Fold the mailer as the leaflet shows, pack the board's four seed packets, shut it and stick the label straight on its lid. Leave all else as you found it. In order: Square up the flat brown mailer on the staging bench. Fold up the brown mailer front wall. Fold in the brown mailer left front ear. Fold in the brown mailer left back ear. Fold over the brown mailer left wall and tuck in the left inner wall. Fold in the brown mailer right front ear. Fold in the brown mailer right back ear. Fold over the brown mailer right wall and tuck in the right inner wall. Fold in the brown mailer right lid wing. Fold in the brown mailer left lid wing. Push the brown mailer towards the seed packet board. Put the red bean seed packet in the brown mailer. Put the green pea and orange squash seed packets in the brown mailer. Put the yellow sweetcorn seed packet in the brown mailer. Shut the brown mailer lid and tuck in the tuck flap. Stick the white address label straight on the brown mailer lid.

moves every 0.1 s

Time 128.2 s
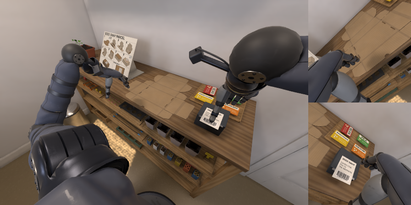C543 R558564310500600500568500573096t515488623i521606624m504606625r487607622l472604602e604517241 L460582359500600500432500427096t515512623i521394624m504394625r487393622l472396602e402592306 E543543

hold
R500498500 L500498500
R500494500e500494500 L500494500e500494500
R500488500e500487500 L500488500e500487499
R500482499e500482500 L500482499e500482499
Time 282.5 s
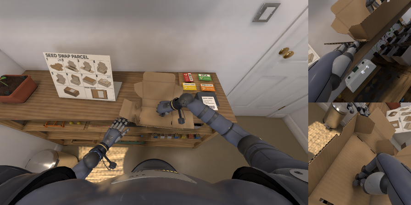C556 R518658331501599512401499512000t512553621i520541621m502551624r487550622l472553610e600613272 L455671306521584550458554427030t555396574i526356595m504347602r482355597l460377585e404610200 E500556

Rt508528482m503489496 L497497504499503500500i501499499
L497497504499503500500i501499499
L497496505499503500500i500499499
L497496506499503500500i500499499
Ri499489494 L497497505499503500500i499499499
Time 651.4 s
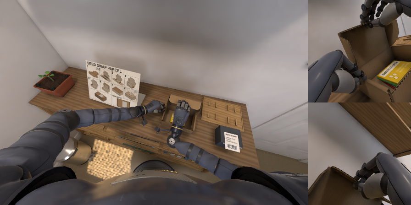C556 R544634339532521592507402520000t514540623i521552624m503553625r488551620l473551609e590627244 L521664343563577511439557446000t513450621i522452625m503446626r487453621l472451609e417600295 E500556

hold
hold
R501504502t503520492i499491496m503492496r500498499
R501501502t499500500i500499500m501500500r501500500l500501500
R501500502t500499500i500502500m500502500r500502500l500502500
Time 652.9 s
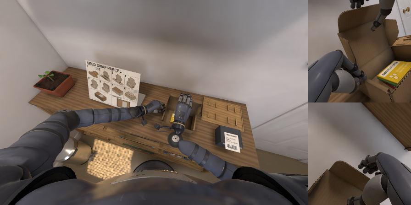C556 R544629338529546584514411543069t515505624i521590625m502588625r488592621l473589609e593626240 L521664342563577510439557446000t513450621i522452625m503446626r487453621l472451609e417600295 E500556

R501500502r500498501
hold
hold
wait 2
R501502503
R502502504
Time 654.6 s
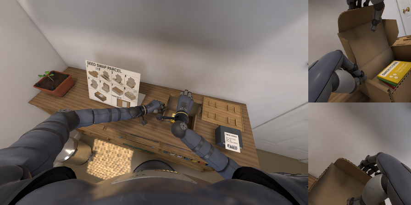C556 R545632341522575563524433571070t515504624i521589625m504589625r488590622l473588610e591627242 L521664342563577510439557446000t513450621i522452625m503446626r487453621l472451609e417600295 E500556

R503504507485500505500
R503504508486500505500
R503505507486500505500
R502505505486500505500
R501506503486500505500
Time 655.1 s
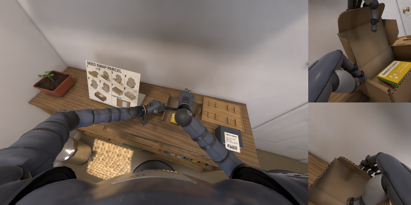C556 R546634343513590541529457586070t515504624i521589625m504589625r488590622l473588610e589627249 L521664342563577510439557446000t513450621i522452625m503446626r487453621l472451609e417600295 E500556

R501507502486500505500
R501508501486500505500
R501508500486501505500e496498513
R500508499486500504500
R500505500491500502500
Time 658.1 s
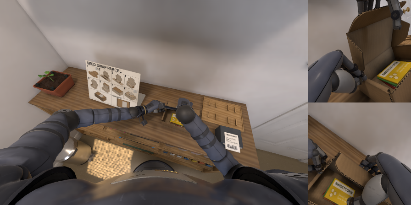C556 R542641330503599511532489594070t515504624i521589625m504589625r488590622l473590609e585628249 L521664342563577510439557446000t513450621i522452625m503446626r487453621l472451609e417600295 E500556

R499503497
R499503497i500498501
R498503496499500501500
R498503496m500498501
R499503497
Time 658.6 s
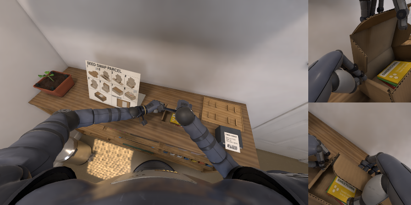C556 R541642327502600509532490594070t515504624i521590625m504590625r488590622l473590609e584628247 L521664342563577510439557446000t513450621i522452625m503446626r487453621l472451609e417600295 E500556

hold
hold
Ri500497500
hold
L499513500
L500515500
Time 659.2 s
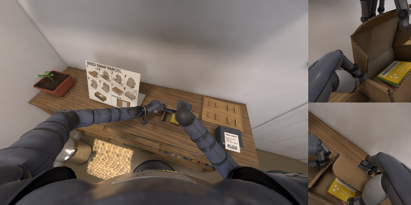C556 R540642327502600509532490594070t515504624i521589625m504589626r488590622l473590609e584629247 L521664342563577510439558446000t513450621i522452625m503446626r487453621l472451609e417600295 E500556

L499515499
R501501502499500500500
hold
hold
Rm500499499
R499502500
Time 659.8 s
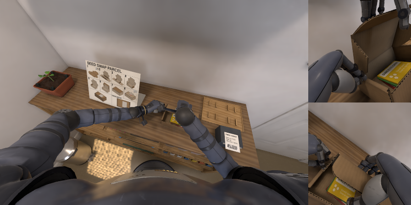C556 R541642327503600509532491594070t515504624i521589625m504589625r488590622l473590609e584629247 L521664343564577510439558446000t513450621i522452625m503446626r487453621l472451609e417600295 E500556

R498502499
R497502498499500501500
R496503497498500501500m500498500
R495503496
R494504496i501494501m500496501
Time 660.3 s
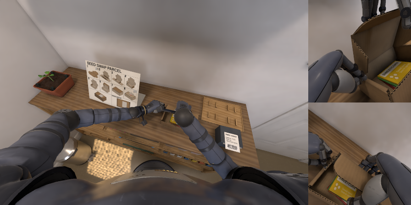C556 R539642325502600508533491594072t515504624i520592625m503591625r488590622l473590609e583629247 L521664343563577510439558446000t513450621i522452625m503446626r487453621l472451609e417600295 E500556

R494504496498499501500 L499515500
R501500502499500500500i501492501m501495501 L500501502500500500500
R502500504499499500500i502491500m502494500
Ri501493500
Rm500501500
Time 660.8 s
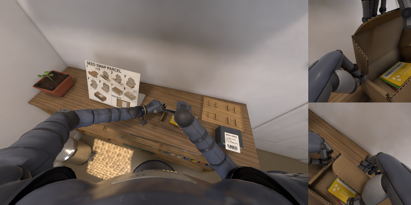C556 R539642325502600508532492594067t515504624i522587625m505586625r488590622l473590609e583629246 L521663342564576510439558447000t512451621i522453624m504447626r487453621l472451609e416600294 E500556

hold
Ri500497500m499503500
R499500500499500500500i500498500 Li499503499
R498498502500502500500
R498496504501504500500i500498500
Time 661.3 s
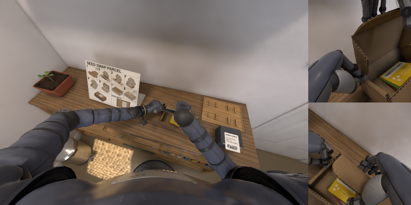C556 R539641325502600507534492594069t515504624i521587625m504589626r488590622l473590609e582629246 L521664342564576510439558446000t512451621i522453624m504447626r487453621l472451609e416600294 E500556

R497496506502505499500i500499500
R497496507502506499500
R497497508501506499500
R497498509501505499500i500500501 L499502499
R498499506501503500500 L496498495
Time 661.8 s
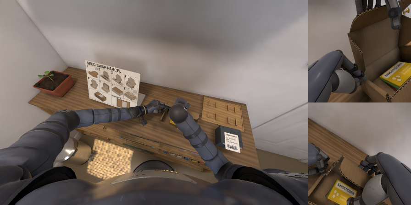C556 R537639329505599510543489590069t515504624i521588625m504590625r488590622l473590609e576630250 L521664342564576511439558446000t512451621i522453625m503447626r487453621l472451609e416600294 E500556

L493495489500501500500
Ri500499500 L492494482500502500500
L491496478500502500500i499500500r500496500l501496500
Ri500500499 L491499477t504500500
L492502480500501500500t504499500i499501499m501504498l500497500
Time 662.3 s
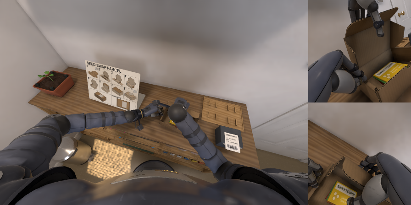C556 R537639329504599510544489589070t515504624i521589626m504590625r488590622l473590609e576630251 L517662333564577509438558448000t512451622i521452625m503447626r487450621l473448609e408601288 E500556

Ri499500499 L495505488t504497499i499503498m501505498
L498506496t504495498i499504498
L500505500t505494498m500506497
Lt505493498i500505498
Lt505495499i500503499
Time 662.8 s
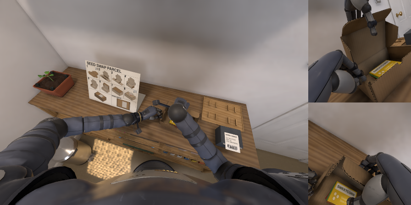C556 R537639329504599510544489589070t515504624i521589625m504590625r488590622l473590609e576630251 L515664330564577509437558448000t512451621i521453624m503447626r487449621l472447609e407602286 E500556

Ri500499501 Lt504501501m501504498r500504500l500504500
hold
Li499504499
R500500499
R500500498i501499500
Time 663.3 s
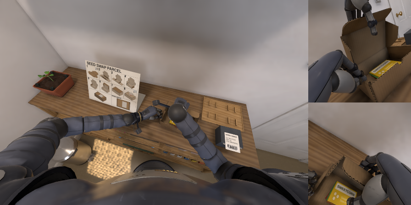C556 R537639329504599510544489589070t515504624i521589626m504590625r488590622l473590609e576630251 L515663330564577509437558448000t512451622i521453625m503446626r487453621l472451609e407602286 E500556

hold
hold
hold
L500504499
L500507499
L500510499
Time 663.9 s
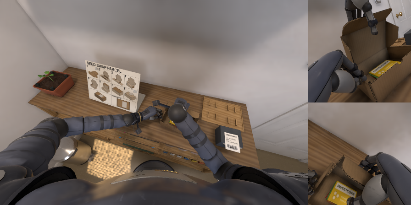C556 R537639329504599510544489589070t515504624i522589626m504590625r488590622l473590609e576630251 L515664330564576509438559448000t512450621i521452625m503446626r487453621l472451609e407602286 E500556

Ri499499500 L500512499
hold
hold
Ri500498500m500499500
L501512499
L501513499
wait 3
R500501501
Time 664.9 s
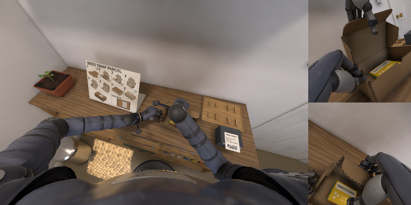C556 R537639329504599510544489589070t515504624i521589625m504590625r488590622l473590609e576630251 L516664330565575509438560449000t512450621i521452625m503446626r487453621l472451609e408602287 E500556

R499501499
R498501497499499500500
R498501497
R498502497499499500500
R498503497499499501500
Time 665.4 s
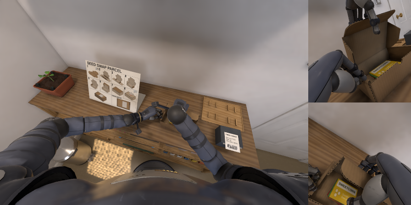C556 R536639327505599510543489590070t515504624i521589625m504590625r488590622l473590609e576630250 L516664330565575509438560449000t512450621i521452625m503446626r487453621l472451609e408602287 E500556

R497504497499498501500
R497504497
R498503497
R498503497499499500500
R498504497i500498500
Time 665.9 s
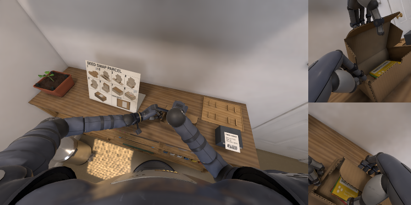C556 R535641325504600509541490591070t515504624i521590625m504590625r488590622l473590609e576630248 L516664330565575509438560449000t512450621i521452625m503446626r487453621l472451609e408602287 E500556

R498504497499498501500
R498504497
R498504497i501497500m501498500
R498504497499500500500
R498504497m501498499
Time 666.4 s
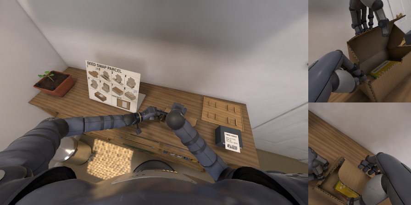C556 R533642322503600508540491591070t515504624i521590625m504590626r488590622l473590609e576631246 L516664330565575509438560449000t512450621i521452625m503446626r487453621l472451609e408602287 E500556

R498505497499499501500
R498505498498499501500
R498504498m500499500
R498504498
R499505498499500501500
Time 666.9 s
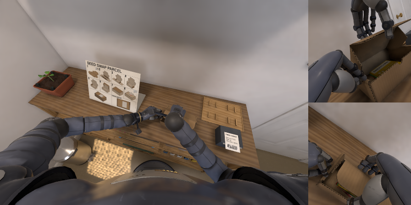C556 R532644320502600507539493592070t515504624i521589625m505589625r488590622l473590609e575631244 L516664330565575509438560449000t512450621i521452625m503446626r487453621l472451609e408602287 E500556

R499505498498500501500
R499505498m499499501
R499506498498500500500
R499506498
R499506499498500501500
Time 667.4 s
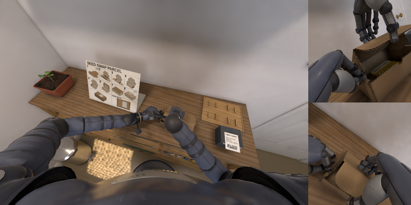C556 R531646318502600504539495592069t515504624i521589625m504589626r488590622l473590609e575631243 L516664330565575509438560449000t512450621i521452625m503445626r487453621l472451609e408602287 E500556

R500506500i499498500
R500507500498500501500e503499500
R500508499
R501500502500500500500m501499500
Ri500498501m501498500
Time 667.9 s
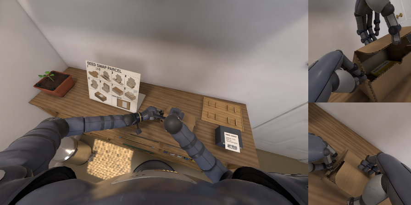C556 R530647318501600504539496592070t515504624i521589625m504590625r488590622l473590609e575631243 L516664330565575510438560449000t512450621i521452625m503445626r487453621l472451609e408602287 E500556

hold
hold
hold
Ri501499500
L501500501499500501500
Rm500501500 L501499500499500502500
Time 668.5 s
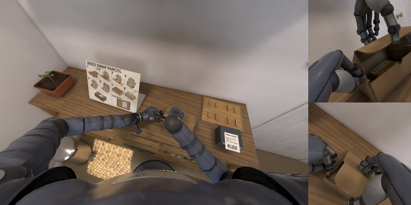C556 R530647318501600504539496592069t515504624i521588626m504589625r488590622l473590609e575631243 L515664330565576509438559449000t512450621i521452625m503446626r487453621l472451609e407602287 E500556

R501501501 L500498499
L496498495
Ri500501500 L494499493
L497502495t504501500i500500499r500496500l500496500
L500505499t504500500i499501499
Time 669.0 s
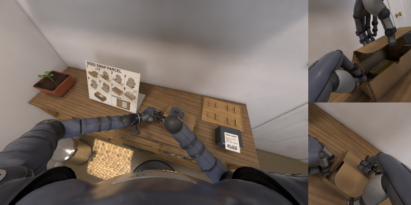C556 R530647318501600504539496592070t515504624i521589626m504590625r488590622l473590609e575631242 L514664327564577509437558448000t512452622i521453624m504446626r487452621l472451609e405602284 E500556

L500506501t504498500i499504499m501505498r500501500l500498500
Ri499499499m500499500 L500508500t504500501m501504498l500502500
L500511500499500501500
L500513501
Ri500499500
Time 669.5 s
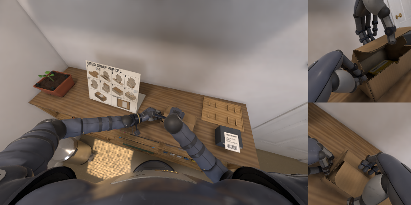C556 R531647318501600504539496592070t515504624i521589625m504590625r488590622l473590609e576631243 L514664328565575509438559448000t512451622i521452625m504446626r487453621l472451609e406602286 E500556

L500512501
Ri500499501
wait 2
Rm499498501
Ri500498500
hold
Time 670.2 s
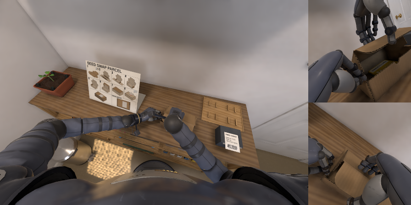C556 R530647318501600504539496592070t515504624i521589625m504589626r488590622l473590609e576631243 L514664328565575509438560448000t512451622i521452625m504446626r487453621l472451609e406602286 E500556

hold
hold
Ri501499500
Rm500499499
hold
L500513501
hold
Ri500500501m501500500
hold
hold
Ri499499500
Ri499499499
hold
hold
hold
Rm499501501
hold
hold
Ri501499500
Rm500499500
hold
Rm500499499
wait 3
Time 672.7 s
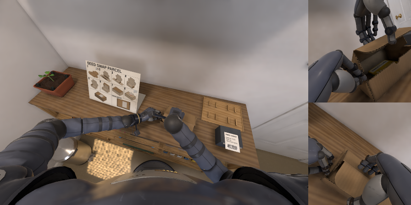C556 R530647318501600504539496592070t515504624i521589626m504589625r488590622l473590609e575631243 L514664328565575509438560449000t512451622i521452625m504446627r487453621l472451609e406602286 E500556

Ri500499501
hold
hold
Ri499499500
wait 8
Ri501499499
hold
hold
Ri500499500
hold
Rm501500501
Ri500499501
hold
hold
Rm500499500
hold
hold
Ri499499500
hold
hold
Ri500499500
Rm499498500
Rm499498499
hold
hold
hold
hold
Rm501500500
hold
Rm501500501
hold
hold
hold
hold
Ri501500500
hold
Rm499500500
hold
hold
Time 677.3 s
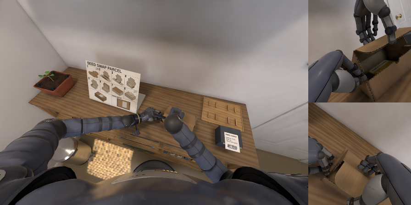C556 R530647318501600504539496592070t515504624i522589625m504589626r488590622l473590609e575631243 L514664328565575509438560449000t512451622i521452625m504446627r487453621l472451609e406602286 E500556

Ri500499500
hold
R500503502i499499500
R499504500498501501500
R499505499497502501500
R499506500497502501500
R501506502497502501500m501498499
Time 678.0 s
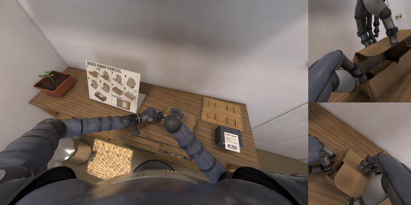C556 R530649317500600501541499591070t515504624i521589625m503590625r488590622l473590609e574631243 L514664328565575509438560449000t512451622i521452625m504446627r487453621l472451609e406602286 E500556

R502505505497502501500
R503504507497501501500 L501513501
R503504507
R503504507499501501500i500501500
R503504508499501501500m500501501
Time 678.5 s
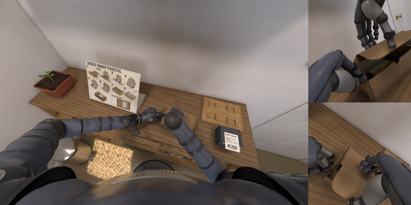C556 R531650319499600498543503590069t515504624i521589625m504588624r488590622l473590609e573632244 L514664328566575509439560449000t512451622i521452625m504446627r487453621l472451609e406602286 E500556

R503504508498501501500
R503504507500500500500
R502505505503500499500
R502506504505500498500
R502506504506500497500
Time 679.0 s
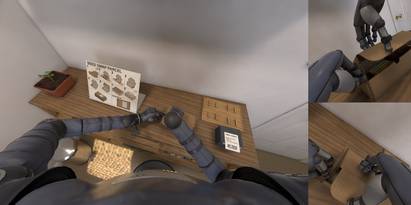C556 R532652322500600501544499590071t515503624i521589625m504589625r488590622l473590609e574631244 L514664328566575509439560449000t512451622i521452625m504446627r487453621l472451609e406602286 E500556

R503506505505500497500
R503505506504500498500t500502500
R503505506503500499500
R503505506503500499500t500504500
R503505506502500499500
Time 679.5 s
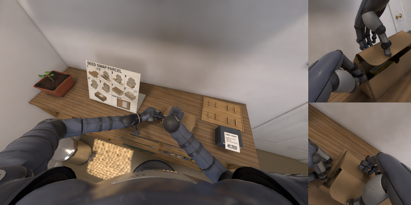C556 R533654323504600509544490589073t515502624i521589625m504589625r488590622l473590609e576631243 L514664328566575509439560449000t512451622i521452625m504446627r487453621l472451609e406602286 E500556

R503505507501500499500t501505500
R504505507t501506500
R504505507501500500500
R504505508t500507501
R504505508499500500500t500507501m499500500
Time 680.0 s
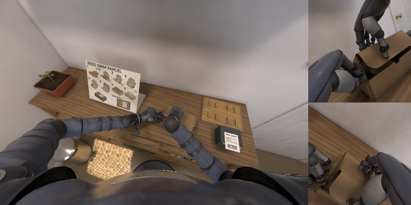C556 R534655326505599511543488589073t515502624i521589625m504589625r488590622l473590609e577631243 L514664328565575509439560449000t512451622i521452625m504446627r487453621l472451609e406602286 E500556

R504505508t500508501
R504505508499500501500t500509501i501499500
R504504507499500501500t500507501m500499500r500497500l500499500
Rt500510500i500496500m501497500r500495500l500496500
Rr500495500
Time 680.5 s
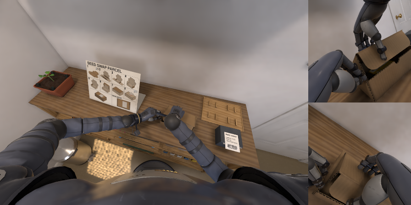C556 R535656328504599510543490589072t515502624i521588625m504590625r488587622l473587610e577631244 L514664328565575509439560449000t512451622i521451625m504446627r487453621l472451609e406602286 E500556

L501514501
Rt500508500
Rm500498500
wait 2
Rt500505500i500499500m500499500
Rt500504500
Rt500503500
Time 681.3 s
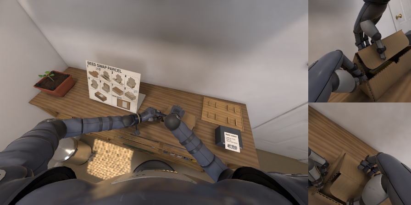C556 R535656328504599510543489589071t515503624i521588625m504589625r488585622l474583611e577631244 L514664328566575509439560449000t512451622i521451625m504446627r487453621l472451609e407602286 E500556

Ri499500500
Rt500503500
Ri500501500m501500500
hold
Rt500502501
hold
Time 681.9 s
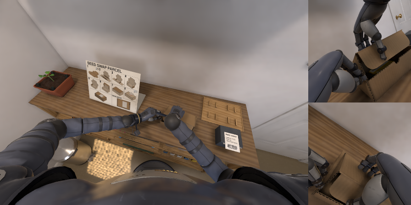C556 R535656328504599510543489589074t515500624i521589625m505590625r488585622l474583611e577631244 L514664328566575509439560449000t512451622i521451625m504446627r487453621l472451609e407602286 E500556

hold
Rt500508500i500499500m499499500
Rt500512500i500497500m499498500
hold
Rt500509501
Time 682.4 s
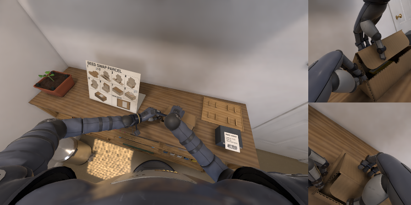C556 R535656328504599510543490589071t515503624i521589625m504590625r488584622l474583611e577631244 L514664328566575509439560449000t512451622i521451625m504446627r487453621l472451609e407602286 E500556

Ri500497501r500499500
hold
Rm500498500
Rm500497500r500498500
R501503503
hold
Rm501498500r500499500
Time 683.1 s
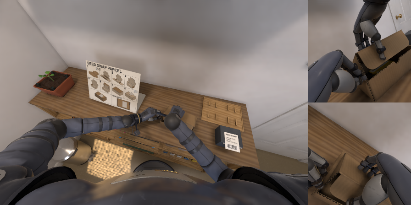C556 R535656328504599510544489589070t515503625i521588626m504589625r488584622l474583611e577631244 L514664328566575509439560449000t512451622i521451625m504446627r487453621l472451609e406602286 E500556

hold
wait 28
R501504504498500501500
R502506505
R502509505498500501500
R502510505i499499500
